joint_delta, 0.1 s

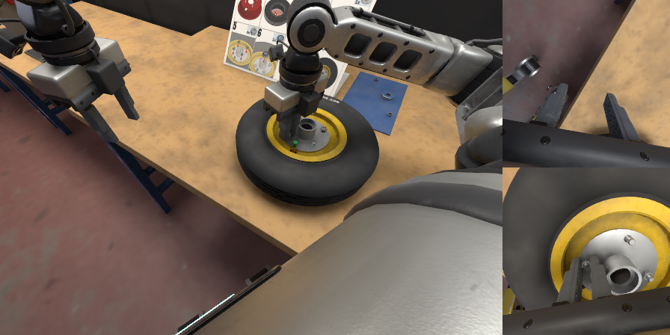R joints 51 68 -47 127 83 -103 48, 341 -282 84, 0 0 -100, 8 -100 0, 12. L joints 102 13 -95 81 -78 90 -72, 466 11 152, 0 0 -100, 65 -76 0, 50. Torso joints 345. Base. Head -32 54. Camera 102 -39 408, 50 -31 -81, -53 -85 0

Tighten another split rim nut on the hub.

R490499513503499494796488 L500500500501500500501500 B500500500
